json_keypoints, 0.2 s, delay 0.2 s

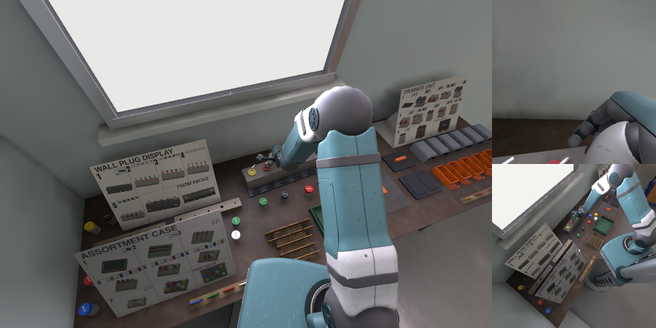R 578 216 134, 2 33 -94, 100 -8 0, 21, tips 15 22 124, 15 72 125, 6 44 74. Base. Camera 11 189 910, 56 12 -82, 21 -98 0
{"arm": {"points": [575.7, 175.8, 247.5, 557.9, 217.2, 134.4, 598.7, 214.0, 134.3], "thumb": [14.7, 22.0, 124.3], "index": [15.3, 72.2, 125.5], "middle": [6.4, 43.6, 73.9]}, "base": [0.0, 0.0, 0.000]}

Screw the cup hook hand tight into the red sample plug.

{"arm": {"points": [577.7, 182.4, 265.0, 561.4, 215.5, 149.0, 602.0, 215.6, 150.4], "thumb": [14.5, 21.7, 124.4], "index": [14.9, 71.1, 125.2], "middle": [6.4, 43.7, 73.6]}}
